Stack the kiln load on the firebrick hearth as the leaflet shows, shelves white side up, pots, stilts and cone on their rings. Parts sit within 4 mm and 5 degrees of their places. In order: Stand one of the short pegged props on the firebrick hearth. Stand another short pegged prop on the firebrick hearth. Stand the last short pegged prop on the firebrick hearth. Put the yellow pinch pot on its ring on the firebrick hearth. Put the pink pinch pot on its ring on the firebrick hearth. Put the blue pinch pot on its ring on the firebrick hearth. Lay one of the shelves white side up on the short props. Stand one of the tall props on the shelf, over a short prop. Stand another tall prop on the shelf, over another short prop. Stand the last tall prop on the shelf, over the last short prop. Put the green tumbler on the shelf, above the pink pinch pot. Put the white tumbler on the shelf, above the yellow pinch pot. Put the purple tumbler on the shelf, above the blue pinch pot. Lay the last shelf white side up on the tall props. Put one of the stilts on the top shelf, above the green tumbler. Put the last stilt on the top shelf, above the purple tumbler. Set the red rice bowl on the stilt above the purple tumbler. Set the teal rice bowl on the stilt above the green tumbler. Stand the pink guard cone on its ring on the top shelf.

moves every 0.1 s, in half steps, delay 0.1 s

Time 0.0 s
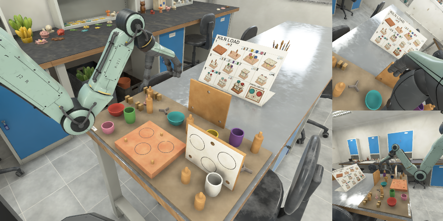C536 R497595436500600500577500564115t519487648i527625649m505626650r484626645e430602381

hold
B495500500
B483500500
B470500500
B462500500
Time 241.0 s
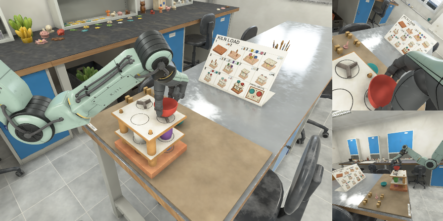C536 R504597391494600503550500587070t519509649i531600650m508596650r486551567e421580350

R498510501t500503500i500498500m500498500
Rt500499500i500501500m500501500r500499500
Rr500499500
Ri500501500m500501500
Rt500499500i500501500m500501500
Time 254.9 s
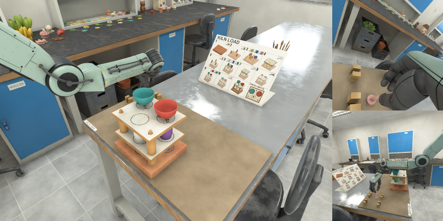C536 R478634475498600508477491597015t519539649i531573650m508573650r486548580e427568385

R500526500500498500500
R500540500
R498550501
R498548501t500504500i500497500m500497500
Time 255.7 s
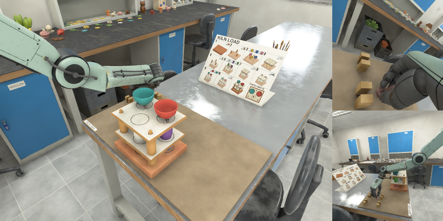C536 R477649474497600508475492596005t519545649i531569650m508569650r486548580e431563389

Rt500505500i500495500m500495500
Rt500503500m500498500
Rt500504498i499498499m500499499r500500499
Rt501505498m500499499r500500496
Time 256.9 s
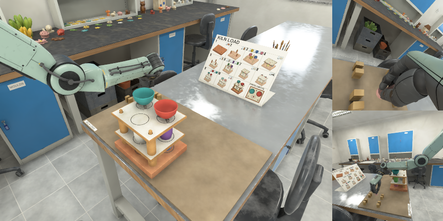C536 R477635474498600508475491596000t520549649i531564650m509563650r486549572e428567386

R503398482
R505398474
R505402461500502500500
R506408448
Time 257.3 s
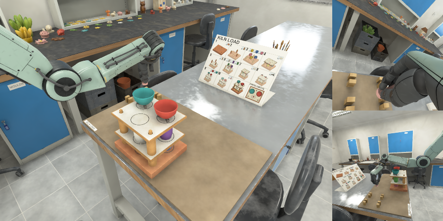C536 R478610468499600509476491597000t520549649i531564650m509563650r486549572e425571381

R508420433499504502500
R509434416499508502500
R508450406498512501500
R507460402498516501500
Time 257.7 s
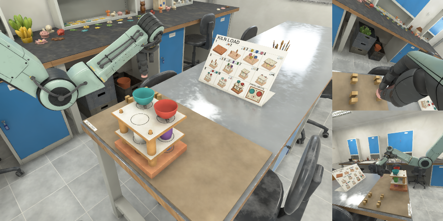C536 R479596453500600510481491598000t520549649i531564650m509563650r486549572e425573376

R504466399496522501500
R501472398497526503500
R501476396499528502500
R500480394499528502500
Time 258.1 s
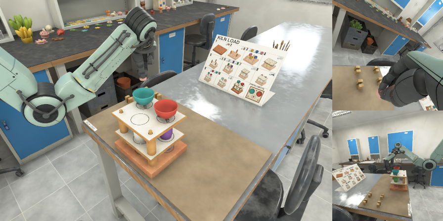C536 R480588428502600509501491600000t520549649i531564650m509563650r486549572e419580362

R498484394497526503500
R500486394499522502500
R501494391498518501500
R501508391498514501500
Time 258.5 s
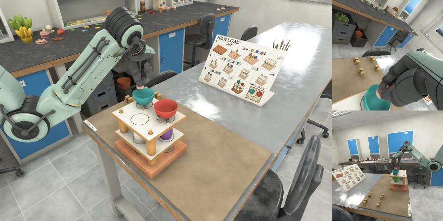C536 R480585408502600509517490598000t520549649i531564650m509563650r486549572e414583354

R501530404499510502500
R500560429499508502500
R500570456
R501558481498502501500
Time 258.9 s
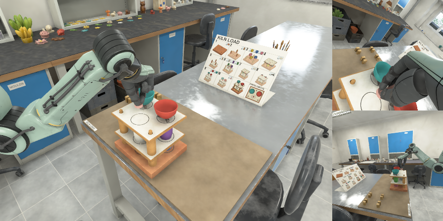C536 R480596388502600509524490597000t520549649i531564650m509563650r486549572e403587346

R501536496
R500518500
Rt499505498m499497498r500501499
hold
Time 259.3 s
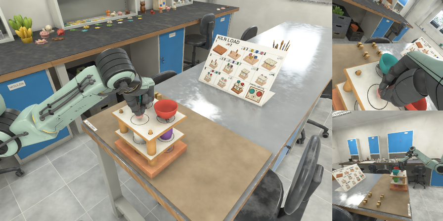C536 R480601388502600509525491596000t519549649i531564650m508563650r486549572e401587346

hold
hold
R502500499501500502500
R501502498503500503500
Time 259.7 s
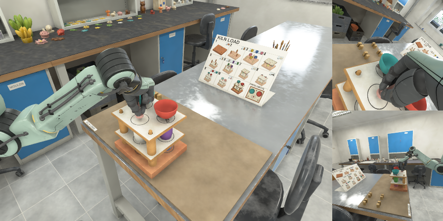C536 R480601388502600509525491597000t519549648i531564650m508563649r486550571e401587346

R503504497504500505500
R501506498504500505500
R501504498504500505500
R502506499504500505500
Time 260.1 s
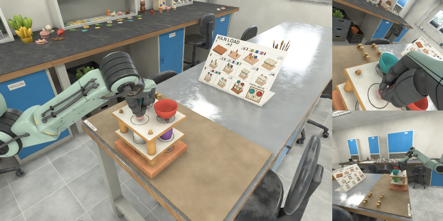C536 R480602387498599512525489596000t519549648i531564650m508563649r486550571e402587345

R502510499
R500512500501500502500t500504499i500499499m500499499
R500508500t500501500i500499500m500499500
Rt500499500i500501500m500501500
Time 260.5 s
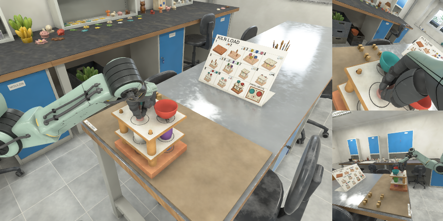C536 R480604387496599513525489596000t519549648i531564650m508563649r486550571e402587345

hold
Rt500499500i500501500m500501500
Rt500499500i500501500m500501500
Rt500497500i500504500m500504500
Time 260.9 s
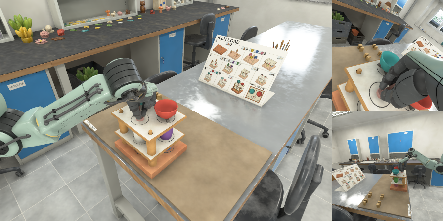C536 R481604387496599513525489596000t519547649i531565650m508564649r486550571e402587345

Rt500493500i500508500m500508500r500499503
Rr500499505
Ri500504500r500499506
Rr500499505
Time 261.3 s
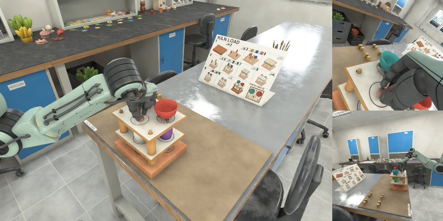C536 R481604387496599513525489596012t519541649i531572650m508571649r486549575e402587345

Rt501499500r500499504
hold
hold
hold
R500488500
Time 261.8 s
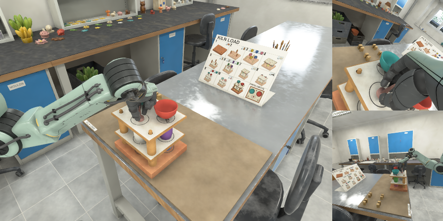C536 R481604387496599513525489596013t520540648i531572650m508572649r486548579e402587345

R500472500
R500456500
R500448500
R500456500
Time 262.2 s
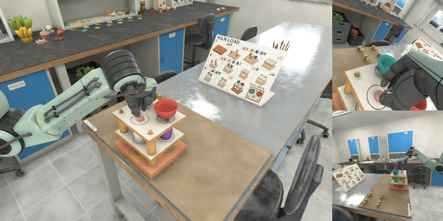C536 R480598387496599513525489596013t520540648i531572650m508572649r486548579e405586345

R500470500
R500484500
hold
hold
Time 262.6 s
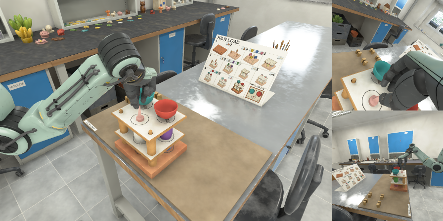C536 R480591387496599513525489596013t520540648i531572650m508572649r486548579e409585346

R497486503501500498500t500498500i500502500m500502500
R491472511503500495500t500494500i500506500m500506500
R476462524504498493500t500491500i500509500m500509500
R459458539507496490500t500489500i500511500m500511500
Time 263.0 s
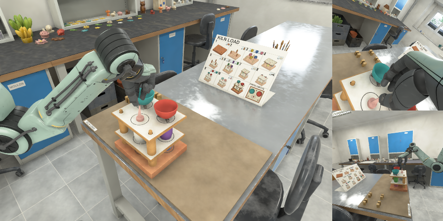C536 R480588388498599514525487596017t519538648i531574650m508574649r486548579e409585346

R446460549507494488500t500489500i500511500m500511500
R437466554505494490500i500507500
R428482554502494499500
R425498549496496509500
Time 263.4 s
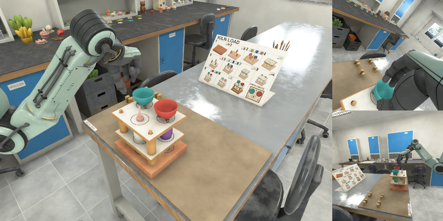C536 R467579400506598518520481596043t519525648i531588650m508588649r486548579e400587348

R432514537494502514500
R445526525494508514500
R459524518497508511500
R473514514499504504500
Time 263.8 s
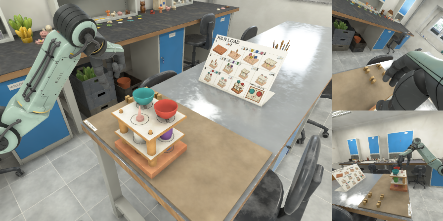C536 R452582407497599513524488596045t519524648i531588650m508588649r486548579e392588348

R486506508501502502500
hold
R502500499500500500500
hold
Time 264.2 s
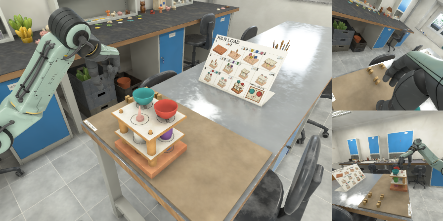C536 R450584409496599513526488596045t519524648i531588650m508588649r486548579e390589348

hold
hold
hold
hold
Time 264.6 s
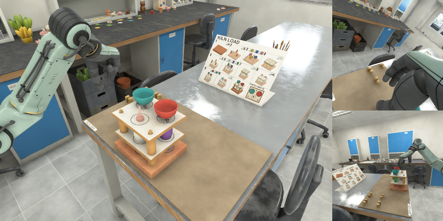C536 R450584409496599513526489596045t519524648i531588650m508588649r486548579e390589348

hold
hold
hold
hold
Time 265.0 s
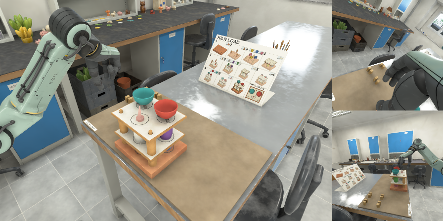C536 R450584409496599513525489596045t519524648i531588650m508588649r486548579e390589348

done
